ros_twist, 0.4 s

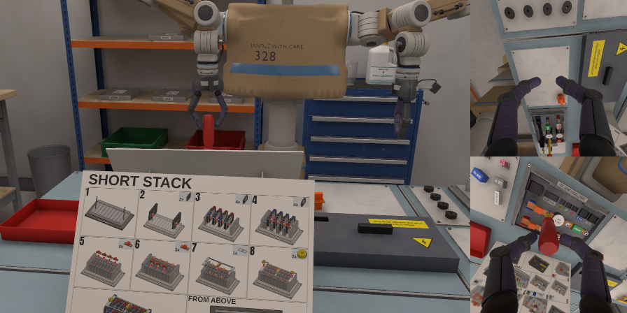R 328 -213 221, 0 0 -100, -43 90 0, 38, tips 0 -27 146, 0 27 146. L 347 332 226, 0 0 -100, 100 0 0, 24, tips 0 20 146, 0 -20 146. Base. Camera 1551 25 537, -94 -12 -32, -13 99 1

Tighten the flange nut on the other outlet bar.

right_twist: {linear: {x: 0.001, y: -0.001, z: 0.001}, angular: {x: -0.01, y: 0.01, z: 2.10}}
right_gripper: {position: 0.038}
right_thumb: {thumb_x: 0.000, thumb_y: 0.000, thumb_z: 0.000}
right_index: {index_x: 0.000, index_y: 0.000, index_z: 0.000}
left_twist: {linear: {x: 0.000, y: 0.000, z: 0.000}, angular: {x: 0.00, y: 0.00, z: 0.00}}
left_gripper: {position: 0.024}
left_thumb: {thumb_x: 0.000, thumb_y: 0.000, thumb_z: 0.000}
left_index: {index_x: 0.000, index_y: 0.000, index_z: 0.000}
cmd_vel: {linear: {x: 0.000, y: 0.000}, angular: {z: 0.000}}
